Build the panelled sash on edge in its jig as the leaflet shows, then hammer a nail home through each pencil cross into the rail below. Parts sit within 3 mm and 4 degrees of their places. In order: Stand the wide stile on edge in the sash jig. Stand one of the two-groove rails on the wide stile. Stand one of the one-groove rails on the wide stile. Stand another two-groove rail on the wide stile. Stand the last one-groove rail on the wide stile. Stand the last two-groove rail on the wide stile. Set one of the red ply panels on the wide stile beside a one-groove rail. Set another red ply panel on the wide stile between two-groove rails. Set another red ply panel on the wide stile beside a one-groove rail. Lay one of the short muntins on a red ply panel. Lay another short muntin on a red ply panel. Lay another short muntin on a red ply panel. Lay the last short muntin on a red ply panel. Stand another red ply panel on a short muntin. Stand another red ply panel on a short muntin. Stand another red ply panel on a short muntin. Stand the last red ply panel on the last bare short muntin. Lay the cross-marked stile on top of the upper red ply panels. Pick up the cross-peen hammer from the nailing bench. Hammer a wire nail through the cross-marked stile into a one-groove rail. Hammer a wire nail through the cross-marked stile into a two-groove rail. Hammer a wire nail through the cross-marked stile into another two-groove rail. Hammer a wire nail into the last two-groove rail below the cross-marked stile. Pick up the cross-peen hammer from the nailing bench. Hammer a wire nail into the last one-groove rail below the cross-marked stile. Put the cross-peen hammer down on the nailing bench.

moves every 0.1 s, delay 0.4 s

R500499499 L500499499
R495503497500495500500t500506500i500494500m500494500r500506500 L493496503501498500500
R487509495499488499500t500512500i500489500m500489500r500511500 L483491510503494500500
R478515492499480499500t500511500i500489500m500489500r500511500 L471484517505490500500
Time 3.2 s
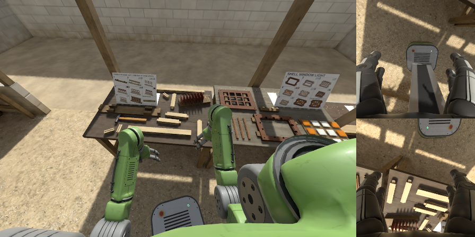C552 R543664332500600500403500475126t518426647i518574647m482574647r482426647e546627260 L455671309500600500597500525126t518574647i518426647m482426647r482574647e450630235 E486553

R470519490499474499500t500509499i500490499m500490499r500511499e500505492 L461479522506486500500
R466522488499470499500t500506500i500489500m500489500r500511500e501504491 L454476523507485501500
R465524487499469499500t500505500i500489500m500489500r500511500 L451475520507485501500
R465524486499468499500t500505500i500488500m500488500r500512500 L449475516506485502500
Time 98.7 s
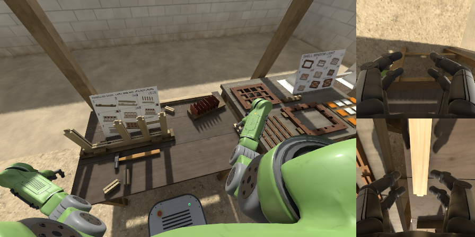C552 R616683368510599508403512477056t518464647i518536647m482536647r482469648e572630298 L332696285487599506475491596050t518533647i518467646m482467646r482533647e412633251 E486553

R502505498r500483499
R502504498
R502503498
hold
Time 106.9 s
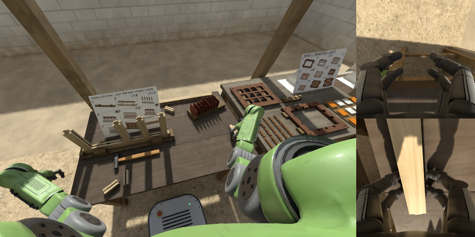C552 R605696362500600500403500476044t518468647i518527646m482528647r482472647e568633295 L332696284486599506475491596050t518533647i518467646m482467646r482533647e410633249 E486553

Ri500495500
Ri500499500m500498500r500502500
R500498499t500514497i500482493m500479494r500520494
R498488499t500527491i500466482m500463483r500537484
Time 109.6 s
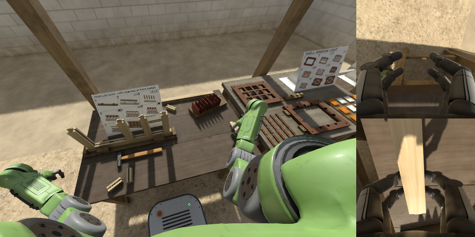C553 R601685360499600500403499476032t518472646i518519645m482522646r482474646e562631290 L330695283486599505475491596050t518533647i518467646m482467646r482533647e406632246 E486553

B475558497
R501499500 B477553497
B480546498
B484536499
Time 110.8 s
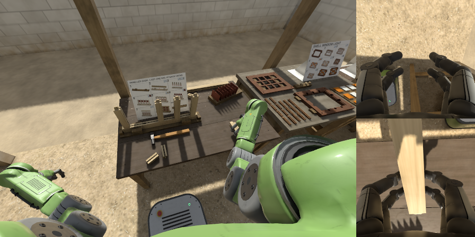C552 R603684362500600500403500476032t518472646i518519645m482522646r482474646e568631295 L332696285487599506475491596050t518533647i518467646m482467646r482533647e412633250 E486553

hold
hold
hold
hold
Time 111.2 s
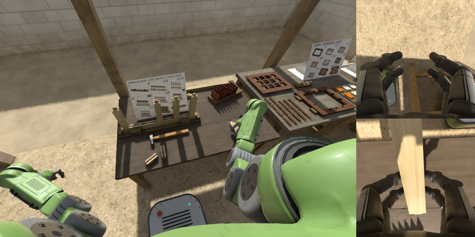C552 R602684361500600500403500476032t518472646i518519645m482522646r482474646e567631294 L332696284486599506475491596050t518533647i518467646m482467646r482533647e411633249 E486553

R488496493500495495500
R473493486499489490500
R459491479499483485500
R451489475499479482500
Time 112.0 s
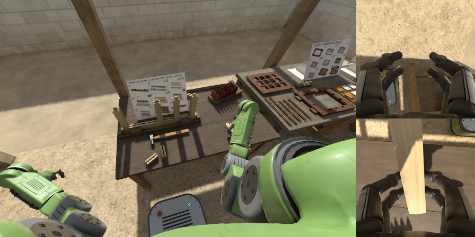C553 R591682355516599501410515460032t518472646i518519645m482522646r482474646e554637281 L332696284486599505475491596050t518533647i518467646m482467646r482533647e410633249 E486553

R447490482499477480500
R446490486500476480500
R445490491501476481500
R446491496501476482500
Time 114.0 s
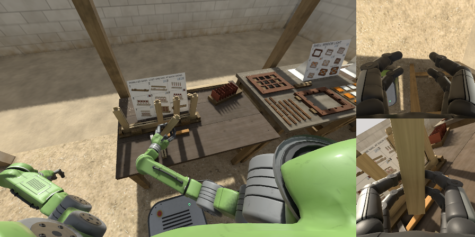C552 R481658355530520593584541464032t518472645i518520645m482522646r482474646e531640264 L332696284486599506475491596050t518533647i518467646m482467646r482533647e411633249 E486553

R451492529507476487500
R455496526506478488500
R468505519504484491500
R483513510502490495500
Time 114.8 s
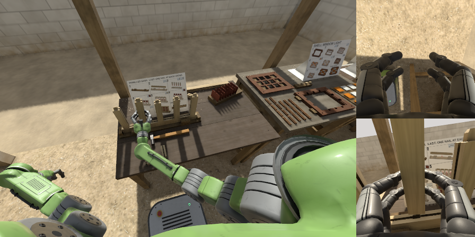C552 R442655377477500597597509522032t518472645i518520645m482522646r482474646e519638274 L332696284486599506475491596050t518533647i518467646m482467646r482533647e411633249 E486553

hold
hold
R502499500
hold
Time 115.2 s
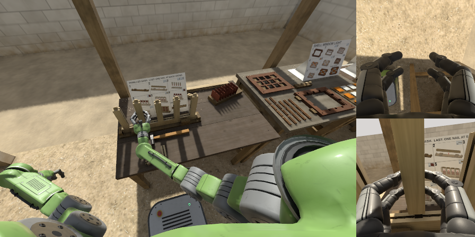C552 R441657378475500597596508525032t518472645i518520645m482522646r482474646e519638275 L332696284486599506475491596050t518533647i518467646m482467646r482533647e411633249 E486553

hold
hold
R500505500501500499500
R500511500501500497500
R500514500
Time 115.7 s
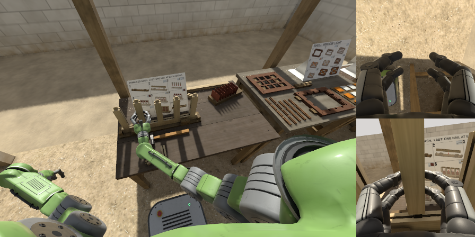C552 R442657378475500597596508525032t518472645i518520645m482522646r482474646e520638275 L332696284487599506475491596050t518533647i518467646m482467646r482533647e411633249 E486553

R500512500
R501513499
R501510499
R502507499
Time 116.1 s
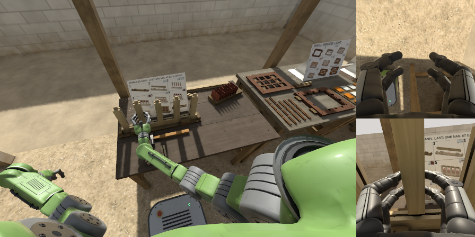C552 R441661378475500597597505525032t518472645i518520645m482522646r482474646e518638276 L332696284487599506475491596050t518533647i518467646m482467646r482533647e411633249 E486553

hold
hold
Rt501523492i500466483m500465483r499535486
Rt500508498i500487496m500487496r500513497
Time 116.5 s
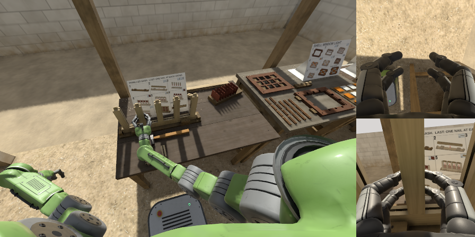C552 R441665378475500597597505525032t518472645i518520645m482522646r482474646e517638276 L332696284486599506475491596050t518533647i518467646m482467646r482533647e411633249 E486553

Rt500499500i500500501m500500501r500500501
Rt500499500i500501500m500501500r500499500
Rt500499500i500501500m500501500r500499500
Rt500499499i500501499m500501499r500499499
Rt500495500i500507500m500507500r500496500
Rt500488501i500518500m500516500r500490500
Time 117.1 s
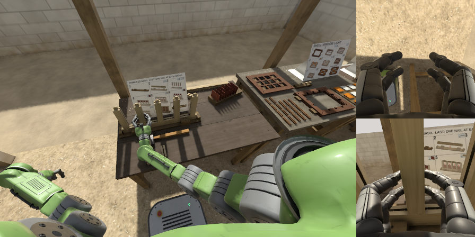C552 R441665378475500597597505525036t518469646i518522647m482524647r482471647e517638277 L332696284487599506475491596050t518533647i518467646m482467646r482533647e411633249 E486553

Rt500490501i500516500m500514500
Rt500496500i500510500m500509500r500494500
Rt500502500m500503500
hold
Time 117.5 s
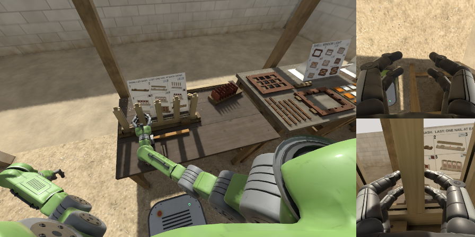C552 R441666378475500597597505525049t518464646i518529646m482530646r482467646e517638276 L332696284487599506475491596050t518533647i518467646m482467646r482533647e411633249 E486553

hold
hold
R504498485500501500500t500503500i500497500m500497500r500503500
R510498472500502501500t500508500i500492500m500492500r500508500
R520498465498506506500t500512500i500488500m500488500r500512500
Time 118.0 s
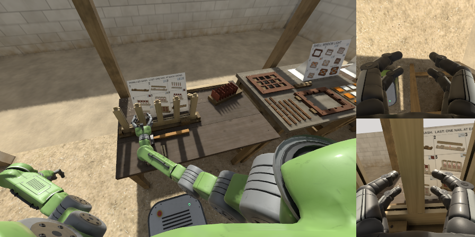C552 R441665378475500597597505525062t518461646i518539646m482539646r482461646e517638277 L332696284487599506475491596050t518533647i518467646m482467646r482533647e411633249 E486553

R528498466496512511500t500512500i500488500m500488500r500512500
R537498467494517516500t500512500i500488500m500488500r500512500
R543499470492521519500t500512500i500488500m500488500r500512500
R546499472491523520500t500510500i500489500m500489500r500511500
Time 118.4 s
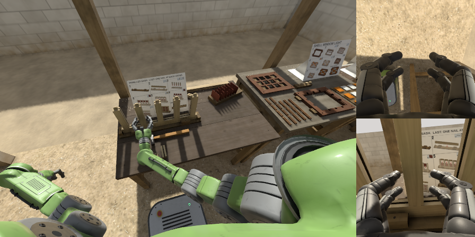C552 R445665369478501598597508522048t518468647i518532647m482532646r482468647e522640271 L332696284487599506475491596050t518533647i518467646m482467646r482533647e411633249 E486553

R546499474491523521500t500508497i500488496m500488496r500512496
R545499478492523521500t500501500i500499500m500499500r500501500
R544498482492524520500t500502499i500496499m500497499r500504499
R543498487491524520500t500512495i500483493m500483493r500517493
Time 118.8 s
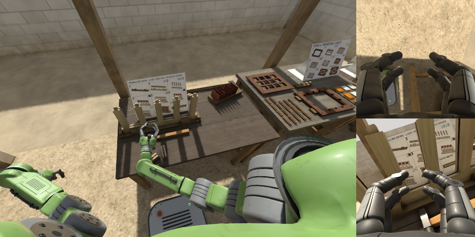C552 R462665357503510599594533494019t518483647i518518647m482518647r482482647e529642264 L332696284487599506475491596050t518533647i518467646m482467646r482533647e411633249 E486553

R543498491491524521500t500500501i500500501m500501501r500500501
R542498495491524521500t500502500i500496499m500496499r500504499
R541497497491524521500t500494503i500508504m500507504r500492504
R541498501491523520500
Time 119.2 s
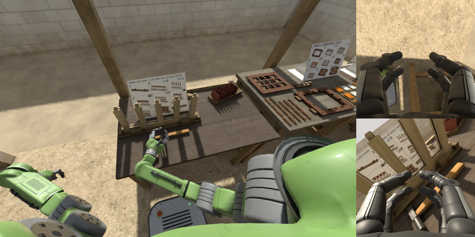C552 R480665349528526592575555462004t518490644i518509644m482510644r482491644e534642262 L332696284487599506475491596050t518533647i518467646m482467646r482533647e411633250 E486553

R541498503491523520500
R540497506491523520500
R540497509491523521500m500501500
R540498513491523521500
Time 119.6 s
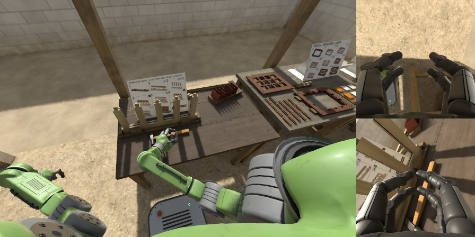C552 R497665348544548576540565436008t518487646i518511646m482512646r482488646e537641262 L332696284487599506475491596050t518533647i518467646m482467646r482533647e411633249 E486553

R539498515491523520500
R538497518491523520500
R537497520491523520500
R537498525491522520500
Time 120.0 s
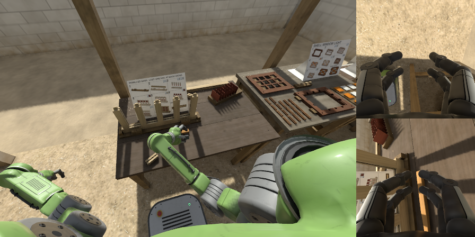C552 R513665351546571553498561421012t518486646i518514647m482514647r482486647e538639265 L332696284487599506475491596050t518533647i518467646m482467646r482533647e411633249 E486553

R536498528491522520500
R535498533492522520500
R534498536492522520500
R533499536492521520500
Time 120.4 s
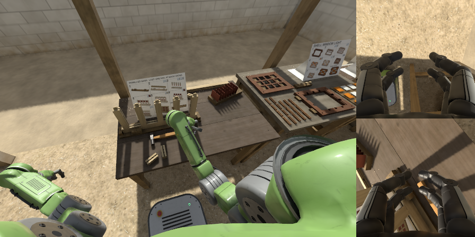C552 R528665358537588529457544421012t518486646i518514647m482514647r482486647e537636275 L332696284487599506475491596050t518533647i518467646m482467646r482533647e411633249 E486553

R531498534493519518500
R525498527494515515500
R519498519496511511500
R510499509498506506500
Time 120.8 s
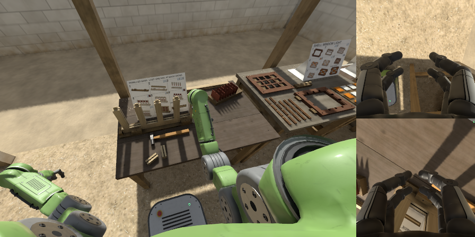C552 R539665370519598510428521434012t518486646i518514647m482514647r482486647e539631290 L332696284487599506475491596050t518533647i518467646m482467646r482533647e411633249 E486553

hold
hold
hold
hold
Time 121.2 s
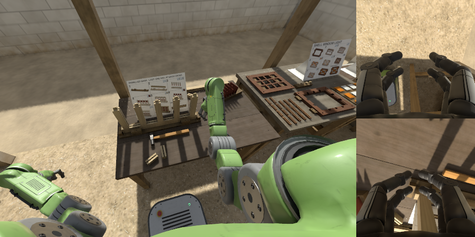C553 R548665381500600500414500449012t518486646i518514647m482514647r482486647e547623306 L332696284486599506475491596050t518533647i518467646m482467646r482533647e411633249 E486553

hold
R500501500
hold
hold
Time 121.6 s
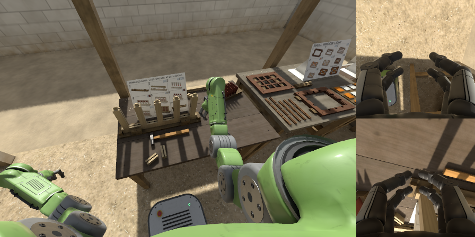C552 R548665381500600500414500449012t518486646i518514647m482514647r482486647e547623307 L332696284487599506475491596050t518533647i518467646m482467646r482533647e411633249 E486553

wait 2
B504495500
B512487500
B522476500
R504503503 B530467500
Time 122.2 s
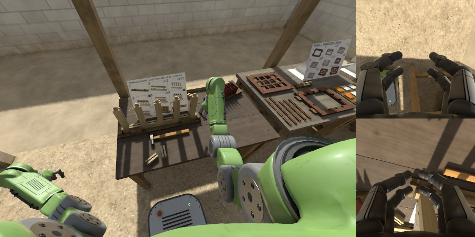C553 R548665381500600500414500449012t518486646i518514647m482514647r482486647e547623307 L332696284486599506475491596050t518533647i518467646m482467646r482533647e411633249 E486553

B537460500
B542455500
B545452500
B545451501
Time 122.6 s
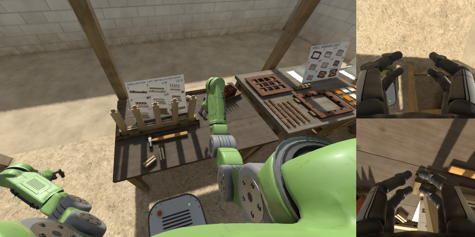C552 R549664382500600501414501449012t518486646i518514647m482514647r482486647e549624309 L333696285487599506475491596050t518533647i518467646m482467646r482533647e413633251 E486553

B544453501
B541456500
B535461500
B528469500
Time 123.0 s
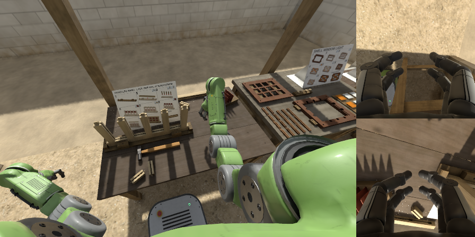C553 R548665381500600500414500449012t518486646i518514647m482514647r482486647e547623306 L332696284486599505475491596050t518533647i518467646m482467646r482533647e411632249 E486553

B520478500
B512488500
hold
hold
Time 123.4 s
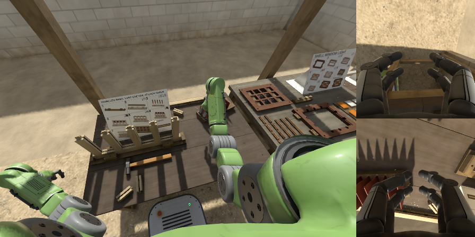C553 R547666380500600500414499449012t518486646i518514647m482514647r482486647e546623305 L331696283486599505475492596050t518533647i518467646m482467646r482533647e410633247 E486553

hold
hold
hold
hold
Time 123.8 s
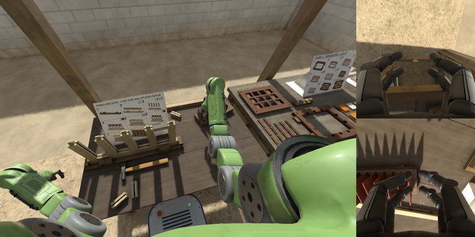C553 R548665380500600500414500449012t518486646i518514647m482514647r482486647e547624306 L332696283486599506475491596050t518533647i518467646m482467646r482533647e411633248 E486553

hold
hold
hold
hold
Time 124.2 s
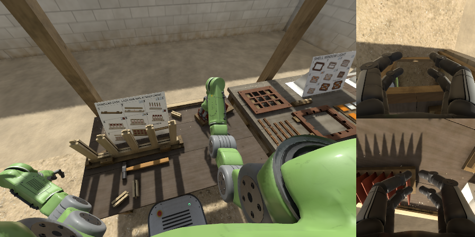C553 R548665381500600500414500449012t518486646i518514647m482514647r482486647e547623307 L332696284486599505475491596050t518533647i518467646m482467646r482533647e411633249 E486553

R499499510
R497499522
R495499532
R495499534
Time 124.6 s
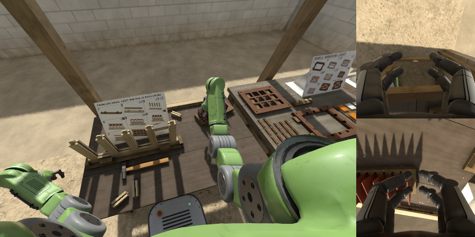C552 R548665381500600500414500449012t518486646i518514647m482514647r482486647e547623307 L332696284487599506475491596050t518533647i518467646m482467646r482533647e411633249 E486553

R495498530
R496497521
R498498511
hold
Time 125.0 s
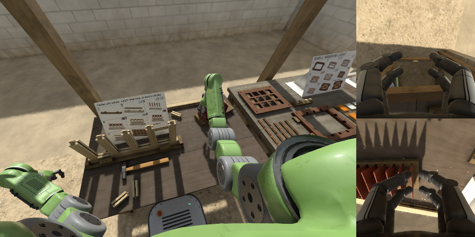C553 R546665392500600499414500449012t518486646i518514647m482514647r482486647e546617317 L332696284486599505475491596050t518533647i518467646m482467646r482533647e411633249 E486553

hold
hold
hold
hold
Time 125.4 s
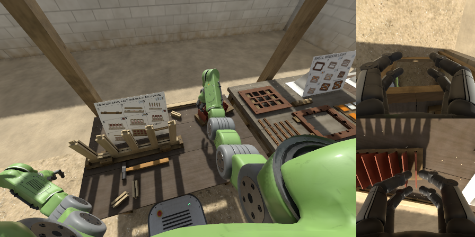C553 R545665398500600500414500449012t518486646i518514647m482514647r482486647e546613322 L332696284486599506475491596050t518533647i518467646m482467646r482533647e411633249 E486553

R502499499
hold
hold
R501499499
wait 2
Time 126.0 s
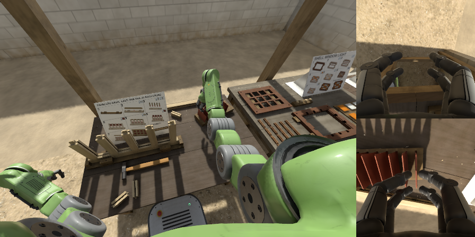C553 R545665398500600500414500449012t518486646i518514647m482514647r482486647e546613322 L332696284486599506475491596050t518533647i518467646m482467646r482533647e411633249 E486553

R500507497
R499515494
R499520494
R501518497500501500500
R501517499
R501515499
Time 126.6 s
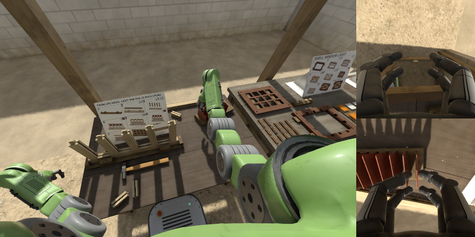C553 R545667398500600500414500449012t518486646i518514647m482514647r482486647e546614321 L332696284486599506475491596050t518533647i518467646m482467646r482533647e411633249 E486553

R501509499
hold
R501500499r500499500
hold
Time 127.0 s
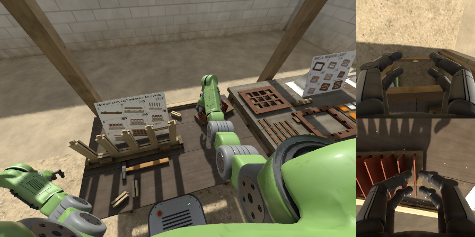C553 R545674397500600500414500450012t518486646i518514647m482514647r482486647e546616320 L332696284486599506475491596050t518533647i518467646m482467646r482533647e411633249 E486553

Rt500503500i500497500m500497500r500503500
R501500499t500505500i500495500m500495500r500505500
Ri500494500m500495500
Rt500505500i500494500m500494500r500505500
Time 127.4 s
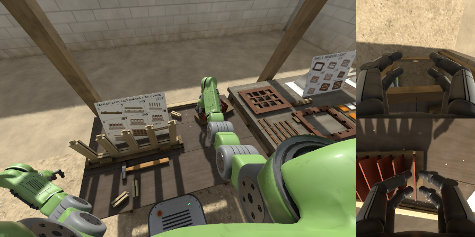C553 R545676397500600500414500450012t518486646i518514647m482514647r482487646e546617320 L332696284487599506475491596050t518533647i518467646m482467646r482533647e411633249 E486553

Rt500505500i500499500m500494500r500501500
Rt500506498i500490496m500491496r500509496
Rt500517490i500473484m500474484r500526484
Rt500527481i500459470m500461470r500540471
Rt500530479i500457466m500459467r500542467
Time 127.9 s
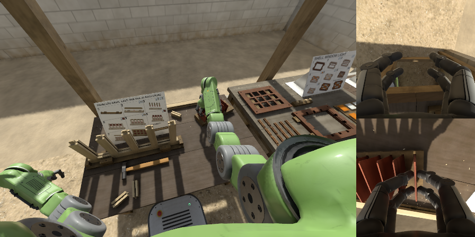C553 R545676397500600500413500450002t518491647i518509648m482510647r482491647e546617320 L332696284486599506475491596050t518533647i518467646m482467646r482533647e411633249 E486553

Ri500458467m500460468r500541468
hold
Rr500541469
Rt501528481
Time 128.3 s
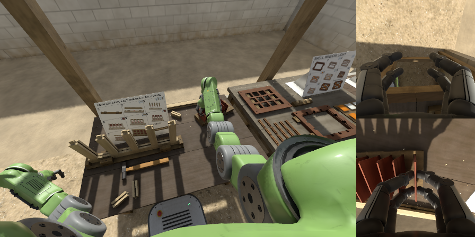C553 R545676397500600500414500450000t518493646i518507646m482507646r482493646e546617320 L332696284486599506475491596050t518533647i518467646m482467646r482533647e411633249 E486553

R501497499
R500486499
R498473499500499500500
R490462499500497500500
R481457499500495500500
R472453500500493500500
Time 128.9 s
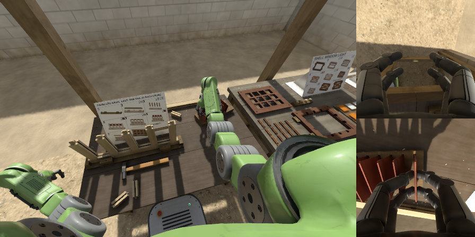C553 R544674397500600500414500450000t519493645i518507646m482507646r482493645e546616320 L332696284486599506475491596050t518533647i518467646m482467646r482533647e411633249 E486553

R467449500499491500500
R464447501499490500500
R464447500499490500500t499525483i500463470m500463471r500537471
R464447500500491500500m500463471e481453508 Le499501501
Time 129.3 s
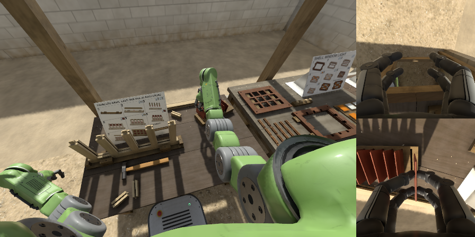C553 R537657397500600501417500445000t519494645i518508646m482507646r482493645e542611321 L332696284486599506475491596050t518533647i518467646m482467646r482533647e411633249 E486553

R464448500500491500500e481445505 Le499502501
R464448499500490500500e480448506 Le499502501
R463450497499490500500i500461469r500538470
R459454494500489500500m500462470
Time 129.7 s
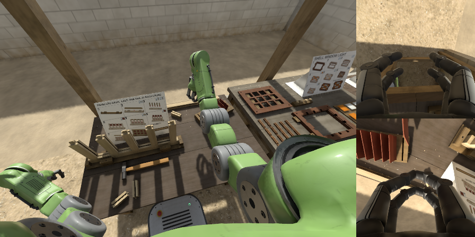C553 R523636398500600500425500434000t519497644i518504645m482504644r482496644e535597325 L332696284486599505475491596050t518533647i518467646m482467646r482533647e411633249 E486553

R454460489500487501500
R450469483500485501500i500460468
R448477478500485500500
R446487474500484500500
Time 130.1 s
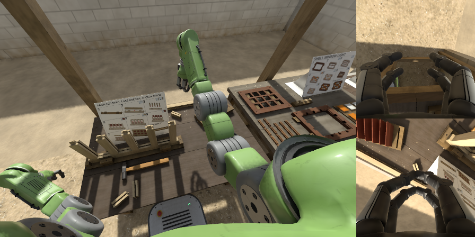C553 R507616397501600500435501424000t519496644i518505645m482504645r482496645e527577326 L332696284486599506475491596050t518533647i518467646m482467646r482533647e411634249 E486553

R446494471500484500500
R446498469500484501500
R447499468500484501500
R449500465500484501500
